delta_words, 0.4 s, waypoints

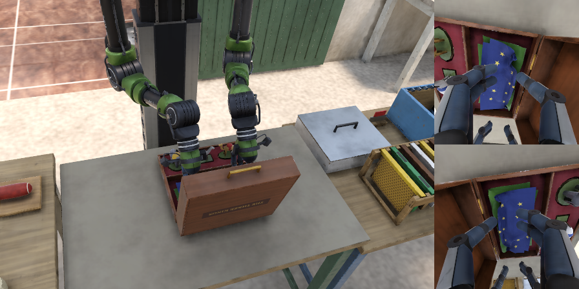R -4 878 698, 7 100 2, -29 0 96, 31, tips 0 -25 145, 12 24 146, -12 24 147. L 154 877 751, 0 100 0, 36 0 -93, 31, tips 0 25 145, 12 -24 147, -12 -23 147. Base. Camera 985, 6 71 70, 100 -9 0

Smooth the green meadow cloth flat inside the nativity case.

R left 5 down 30 close 10t500509498i500494499m500493499 L right 5 down 30 away 5 close 20t500490498i500508499m500509499 B500500500
